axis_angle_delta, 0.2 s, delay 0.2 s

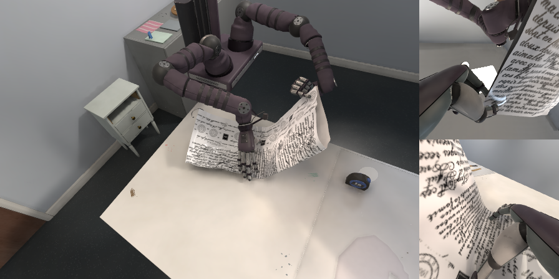R 500 -533 904, 36 6 -93, 30 -95 6, 114, tips 18 -43 127, 21 115 140, 4 171 116, -18 161 111, -41 136 96. L 606 -341 1163, 48 -71 52, 87 31 -39, 0, tips 14 -30 141, 15 -44 142, 7 -37 66, -9 -37 58, -23 -36 52. Camera 664 -994 1754, -40 42 -81, 83 54 -13

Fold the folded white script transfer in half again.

right position: 0.2 0.0 -0.6; rotation: 0.90 0.22 0.37 0.5; thumb: -0.1 0.0 0.0; index: -0.1 0.2 -0.3; ring: 0.0 0.0 0.0; little: 0.0 0.0 0.0
left position: 0.0 -0.1 0.1; rotation: 0.42 -0.89 0.16 0.9; thumb: 0.1 -1.4 -0.4; index: 0.2 1.3 -0.6; middle: 0.0 0.0 0.0; ring: 0.0 0.0 0.0; little: 0.0 0.0 0.0
